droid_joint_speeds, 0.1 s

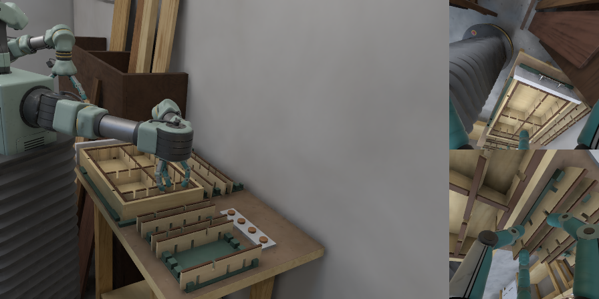R joints 74 87 -77 132 -142 128 -62, 277 -457 114, -13 -21 -97, -47 -85 25, 49, tips 0 -8 146, 39 23 146, -39 22 146. L joints 98 39 -73 114 -126 137 54, 422 169 266, 0 0 -100, 89 45 0, 142, tips 0 109 127, 95 -55 129, -95 -55 129. Torso joints 401. Base. Camera -713 -1085 715, 85 38 -37, 44 -89 11

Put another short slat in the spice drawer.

[-0.04, 0.50, 0.01, -0.15, 0.13, -0.28, -0.46, 0.66, 0.000, 0.000, 0.000, 0.000, 0.000, 0.000, 0.000, 0.000, 0.000, 0.07, -0.01, 0.00, -0.05, 0.03, 0.04, -0.05, 0.00, 0.000, 0.000, 0.000, 0.000, 0.000, 0.000, 0.000, 0.000, 0.000, -0.030, 0.000, 0.000, 0.00]
